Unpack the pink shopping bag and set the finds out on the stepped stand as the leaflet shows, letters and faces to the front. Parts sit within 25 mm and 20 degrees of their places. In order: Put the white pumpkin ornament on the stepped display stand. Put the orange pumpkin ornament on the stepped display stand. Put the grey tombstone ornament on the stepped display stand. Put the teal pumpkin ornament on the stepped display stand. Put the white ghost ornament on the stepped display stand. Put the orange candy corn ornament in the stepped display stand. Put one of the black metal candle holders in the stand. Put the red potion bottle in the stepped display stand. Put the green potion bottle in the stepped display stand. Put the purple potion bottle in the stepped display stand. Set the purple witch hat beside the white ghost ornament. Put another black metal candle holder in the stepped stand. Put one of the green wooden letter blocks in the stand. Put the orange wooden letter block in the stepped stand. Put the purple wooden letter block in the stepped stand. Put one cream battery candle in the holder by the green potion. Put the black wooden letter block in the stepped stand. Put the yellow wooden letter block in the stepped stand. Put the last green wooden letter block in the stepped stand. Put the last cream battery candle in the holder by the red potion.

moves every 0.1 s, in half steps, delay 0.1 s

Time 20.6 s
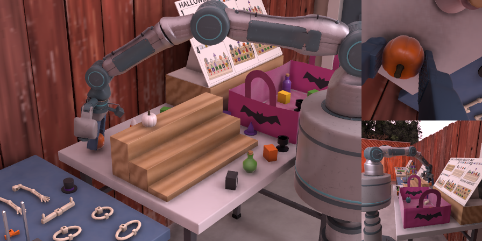C526 R425707639483598504480500402048e520600621

R503436497
R502448501
R502472501
R504486501
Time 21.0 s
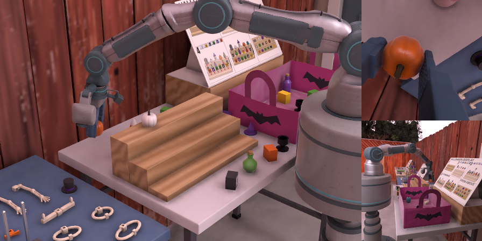C526 R425696639483598504480500402048e521592621

hold
hold
R514492503
R530484505500502500500
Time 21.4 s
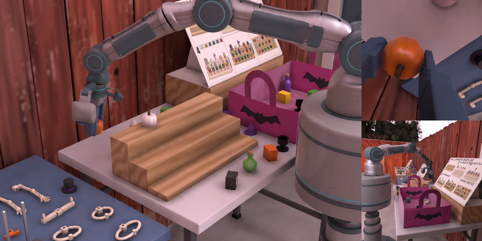C526 R425695639483599504480500402048e521591621

R555472508500506500500
R577462513500508500500
R599454517500510500500
R614448521498512499500
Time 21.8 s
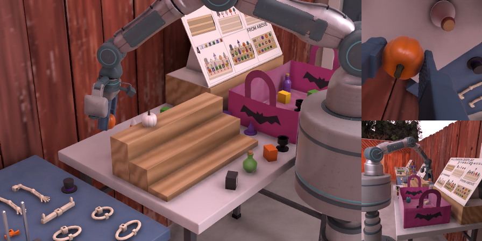C526 R437690641483598504476500403048e526577622

R621446521499512497500
R622446522499512497500
R627452521501512498500
R629460522501514498500
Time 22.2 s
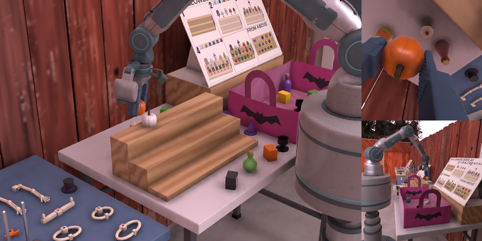C526 R462680645482598505468499405048e539554623

R624470523501512498500
R616478521500512496500
R602484518500510496500
R586488516501510498500
